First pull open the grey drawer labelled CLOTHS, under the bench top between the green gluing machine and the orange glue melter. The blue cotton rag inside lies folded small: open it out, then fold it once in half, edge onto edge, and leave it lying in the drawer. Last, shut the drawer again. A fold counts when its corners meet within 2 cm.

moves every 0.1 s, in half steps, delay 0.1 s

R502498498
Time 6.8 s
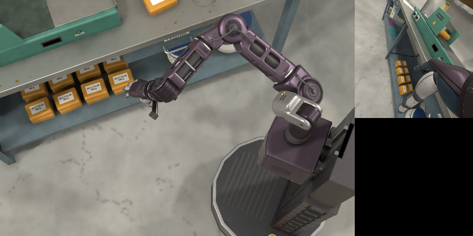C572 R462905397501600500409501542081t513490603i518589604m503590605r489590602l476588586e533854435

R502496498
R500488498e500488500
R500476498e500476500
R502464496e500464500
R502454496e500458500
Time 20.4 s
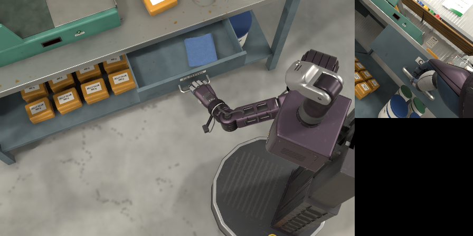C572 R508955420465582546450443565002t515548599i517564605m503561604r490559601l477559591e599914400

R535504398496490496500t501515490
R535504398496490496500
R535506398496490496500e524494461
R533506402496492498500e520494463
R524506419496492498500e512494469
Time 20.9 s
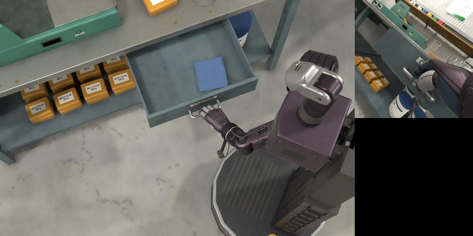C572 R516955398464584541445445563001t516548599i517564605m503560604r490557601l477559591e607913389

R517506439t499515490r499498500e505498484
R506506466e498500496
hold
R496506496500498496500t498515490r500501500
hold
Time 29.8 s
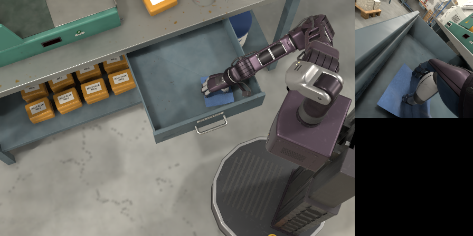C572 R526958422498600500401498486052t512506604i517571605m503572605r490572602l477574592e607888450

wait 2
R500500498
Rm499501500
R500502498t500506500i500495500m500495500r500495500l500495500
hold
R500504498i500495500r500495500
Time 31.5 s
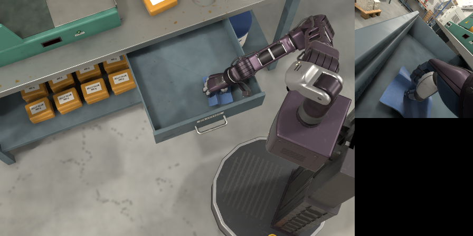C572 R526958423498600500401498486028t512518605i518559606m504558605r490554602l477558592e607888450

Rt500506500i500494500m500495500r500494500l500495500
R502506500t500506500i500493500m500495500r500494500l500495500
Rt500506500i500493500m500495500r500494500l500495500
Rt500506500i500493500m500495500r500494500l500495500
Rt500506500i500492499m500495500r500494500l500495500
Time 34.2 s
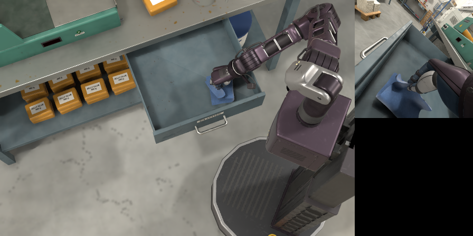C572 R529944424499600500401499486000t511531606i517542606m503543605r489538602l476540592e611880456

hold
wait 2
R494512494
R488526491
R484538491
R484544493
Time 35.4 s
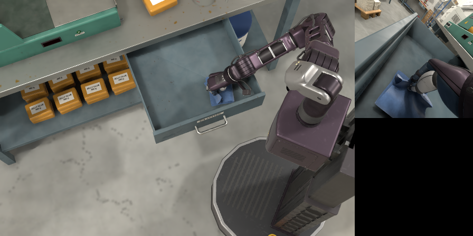C572 R526956423499600500401499486000t511531606i517542606m503542605r489539602l476540592e607887451

R500504498
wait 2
Rt502512496i500495498m500500499r500503501l499503501
Rt501497500i501510502m500513502r499513502l497513503
Rt501479499i501527501m500525501r498531502l498525502
Rt501474499i500532501m500526500r498534500l500530499
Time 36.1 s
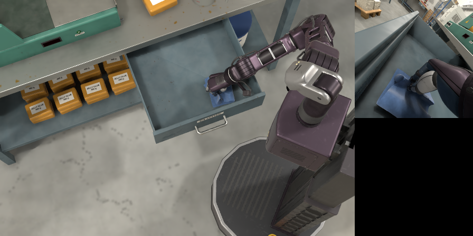C572 R527957423499600500401499486003t512530605i518544606m503548606r489545604l474547594e608888450

Rt501476499i499526498m501522499r501523498
Ri499519496m501516498
Ri499512495m500507499r502503498l502507498
Ri500504499
Rt500498499i501498501m499499500
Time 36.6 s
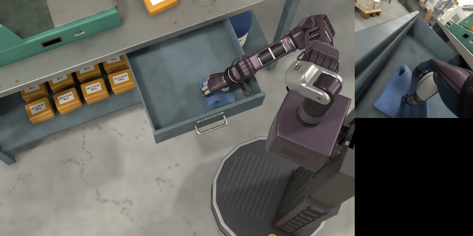C572 R527958423499600500401499486061t513504605i517579603m504576605r489574602l476575592e608888450

Ri501495502
hold
Rt500500501
R498502500
hold
R500502498t500501500
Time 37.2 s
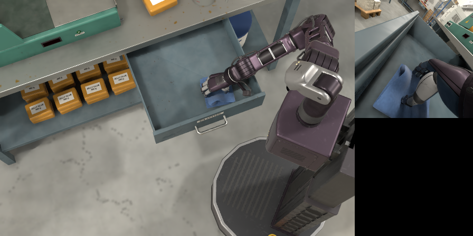C572 R527958423499600500401499486059t513503605i518575605m503575605r489575602l476577591e607888450

R500502498t500500499i500498500r500497500l501497501
Rt500504500i500496500m500498500r500494500l501494501
Rt500510500i500493500m500496500r500494500l500493500
Rt500509500r500495500l500495500
Rt500506500m500497500r500496500l500497499
Ri500497500m500496500r500495500l500496500
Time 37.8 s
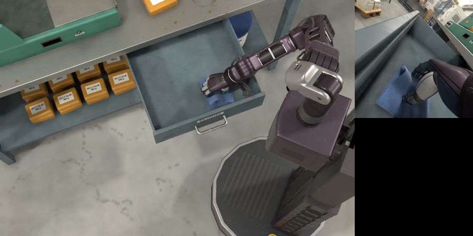C572 R527958423499600500401499486051t513508605i518570605m503573605r490569602l477570592e607888450

Rr500495500l500496500
R500498498t500501500l500497500
R498478496m500498500r500497500l500498500
R492456492500498500500i500499500m500498500l500498500
R477448485t500495500i500506500m500504500r500510500l500506501
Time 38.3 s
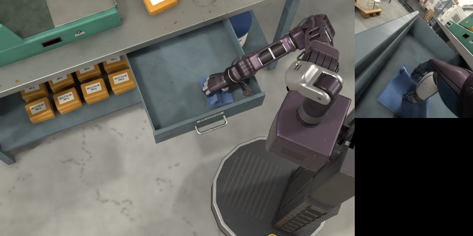C572 R527956423499600500401499486044t513511605i518567605m503569605r490563602l477565592e608888450

R467456478t500493500i500508500m500507500r500513500l500511500
R473474481
hold
Rl500502499
hold
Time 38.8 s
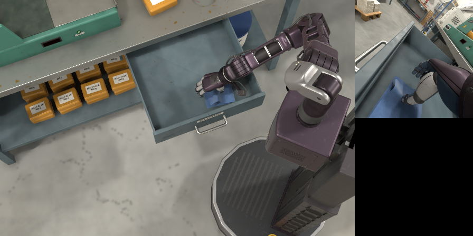C572 R522948419499600500401499485057t513505605i518574605m503575605r490575602l477575592e604887451

hold
R508508494502496498500t500504500i500497500m500499500r500496500l500497500
R515516489502494498500t501516499i500491500m500496500
R519526485500490498500t500505500i500496500m500498500
R519532487500490498500t501517498i500490500m500493500
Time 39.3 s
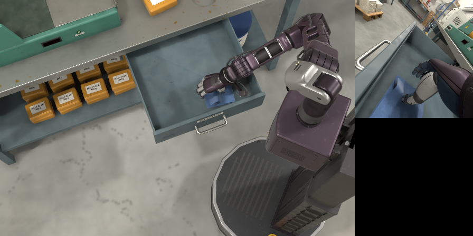C572 R523949419500600500401500484055t513506605i518573605m503574605r490573602l477574591e604888451

R514534491t499494500i500503500m500499500
R506532494500498498500i500503500
R502526496
R498516498
R498508498
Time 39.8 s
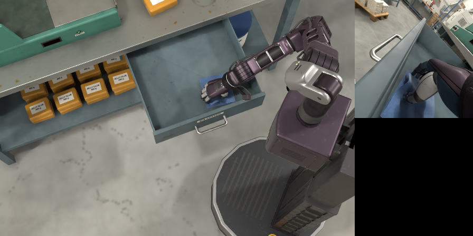C572 R526957417501600500402501479048t512510604i518570605m503571605r490571602l477572591e605889449

hold
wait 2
Rt500506500i500495500m500495500r500495500l500494500
hold
Ri500495500r500495500l500494500
Rt500504500i500495500m500495500r500495500l500494500
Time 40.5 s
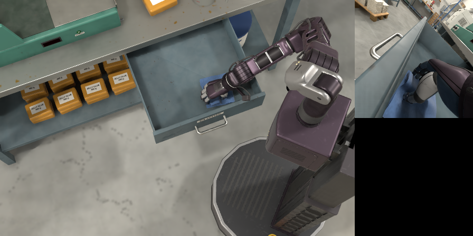C572 R526958417501600500402501479043t512512604i518567605m503568605r490568602l477568591e605890449

Rt500504500i500495500r500495500l500494500
Ri500495500m500496500r500495500l500494500
Rt500504500i500495500m500496500r500495500l500494500
Rt500504500i500495500m500496500r500495500l500495500
Rt500504500i500495500m500496500r500496500l500495500
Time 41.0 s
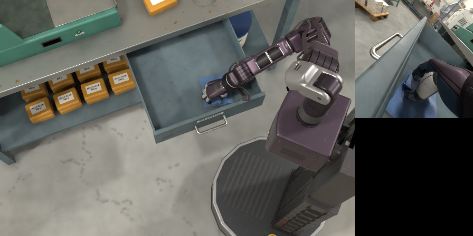C572 R526958417501600500402501479032t512516604i518560605m503562605r490561602l477559591e605890449

Rt500504500i500495500m500496500r500496500l500495500
Rt500505500i500495500m500496500r500496500l500495500
Rt500505500i500495500m500496500r500496500l500495500
Rt500505500i500495500m500496500r500496500l500495500
Rt500506500i500494500m500496501r500496500l500495500
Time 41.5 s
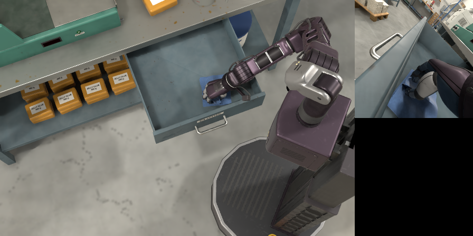C572 R526958417501600500402501479021t512521605i518554606m503556605r490554602l476552591e605890449

Rt500507499i500493499m500496500r500496500l500495500
Rt500507499i500491499m500495500r500495500l501495500
Rt501503500i499494499m500494500r500495500l501495500
Rt501502500i499497499m500495500r500495500l500495500
Rm500495500r500495500l500496500
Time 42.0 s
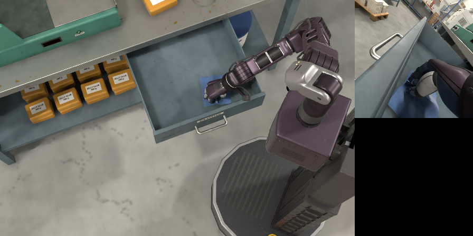C572 R526958417501600500402501479010t512526605i518548606m503549605r490548602l477544592e605890449

R500496500m500494499r500495500l500497500
R502486498m500494500r500495500
R504472500m500494500r500495500
R508458500m500494500
R514448505t501508498i500497499m501499498l500501500
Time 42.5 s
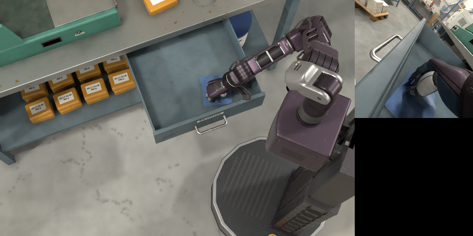C572 R526955417501600500402501479008t512525605i517548605m503542606r489541602l477540592e605889450

R520444509t501513497i500494498m501498498
R521448511t501514496i500494498l501500500
R516460509
R510476505t501511497l500499500
R504488502
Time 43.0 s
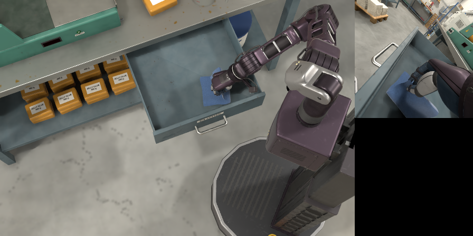C572 R531943419501600500402501479004t513528604i518547605m503543606r489539602l477540592e610880456

hold
hold
Rm500496498
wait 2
R504488502
R512472505500498500500
R520450509500496502500
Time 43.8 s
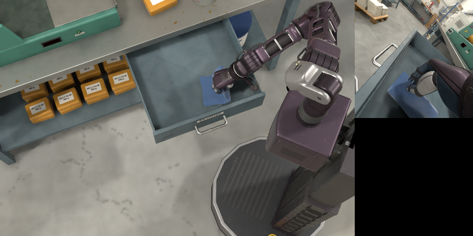C572 R531941420501600500402501479003t513529605i518547605m503543606r489539602l477540592e610878457

R527434513
R527422517500496502500
R525420521
R517418525500494502500
R511420527500494502500
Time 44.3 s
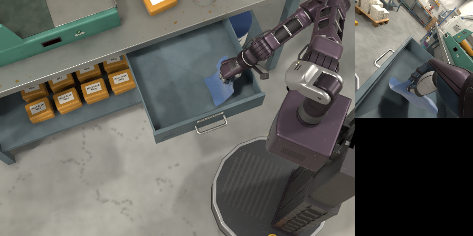C572 R538924424499600500403499476003t513529605i518547605m503543606r489539602l477540592e615862464

R504420532498492502500
R498424536498492502500
R488436547500492500500
R479450559500494500500
R469468566
